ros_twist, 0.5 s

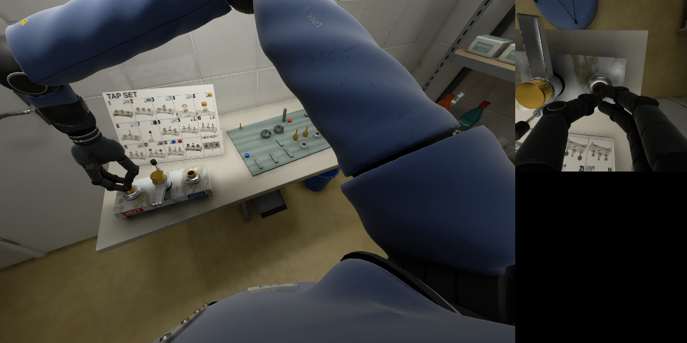R 588 304 120, -2 7 -100, -4 100 7, 0, tips 0 -9 176, 15 9 178, -15 5 176. Base. Camera 130 -22 590, 62 -18 -77, -28 -96 0

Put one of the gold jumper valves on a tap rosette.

twist: {linear: {x: 0.000, y: 0.000, z: -0.004}, angular: {x: 0.00, y: 0.00, z: 0.00}}
gripper: {position: 0.000}
thumb: {thumb_x: 0.000, thumb_y: -0.002, thumb_z: 0.002}
index: {index_x: 0.000, index_y: -0.002, index_z: -0.002}
middle: {middle_x: 0.000, middle_y: 0.000, middle_z: 0.000}
cmd_vel: {linear: {x: 0.000, y: 0.000}, angular: {z: 0.000}}
